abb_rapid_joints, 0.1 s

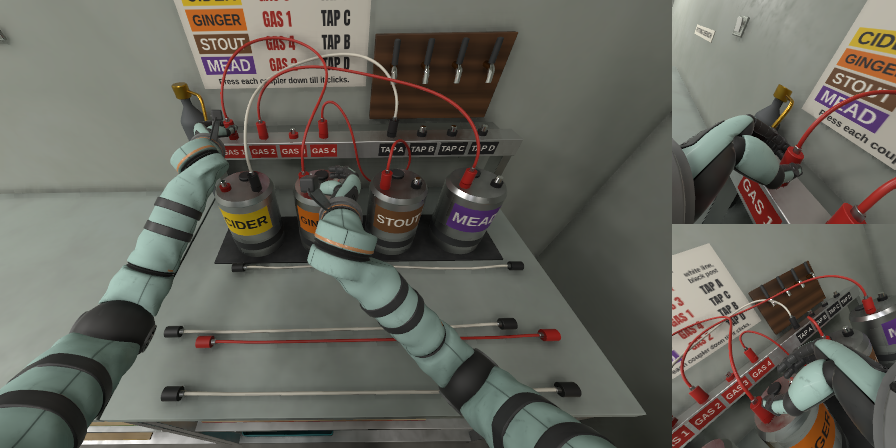R joints 53 3 -31 110 -1 -97 152, 610 9 266, 77 60 -21, 62 -79 -1, 35, tips 13 16 105, 18 63 105, 4 63 105. L joints 61 27 -8 78 4 -60 136, 802 245 281, 90 -39 -21, -41 -91 -6, 16, tips 14 -24 104, 16 -53 106, 4 -52 106. Torso joints 177. Base. Head 0 32. Camera 213 -18 535, 71 1 -71, 0 -100 -1
T_ROB_R: MoveAbsJ [53.2,3.4,-31.4,110.4,-1.1,-96.7,152.2], vmax, fine, tool0;
T_ROB_R: g_MoveTo 35.1;
T_ROB_R: Set_thumb [13.0,15.5,104.8];
T_ROB_R: Set_index [17.6,63.0,105.1];
T_ROB_R: Set_middle [3.9,63.4,105.2];
T_ROB_L: MoveAbsJ [61.2,27.1,-7.7,78.1,3.5,-59.7,135.7], vmax, fine, tool0;
T_ROB_L: g_MoveTo 15.5;
T_ROB_L: Set_thumb [14.1,-24.5,103.9];
T_ROB_L: Set_index [16.3,-53.2,105.5];
T_ROB_L: Set_middle [3.8,-52.0,105.6];
Set_torso [176.7];
Set_base [0.0,0.0,0.0];
Set_head [0.0,31.9];

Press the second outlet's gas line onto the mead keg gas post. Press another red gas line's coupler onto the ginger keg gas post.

T_ROB_R: MoveAbsJ [53.3,3.4,-31.4,110.2,-1.1,-96.7,152.2], vmax, fine, tool0;
T_ROB_R: Set_thumb [13.3,15.7,104.8];
T_ROB_R: Set_index [17.5,62.5,105.1];
T_ROB_R: Set_middle [3.9,64.2,105.2];
T_ROB_L: MoveAbsJ [60.8,27.1,-7.8,77.7,3.3,-59.1,135.8], vmax, fine, tool0;
T_ROB_L: g_MoveTo 0.9;
T_ROB_L: Set_thumb [16.7,-56.5,88.3];
T_ROB_L: Set_index [16.3,-30.2,95.6];
T_ROB_L: Set_middle [4.1,-38.6,99.4];
Set_base [-0.1,0.0,0.0];
Set_head [-0.1,31.9];
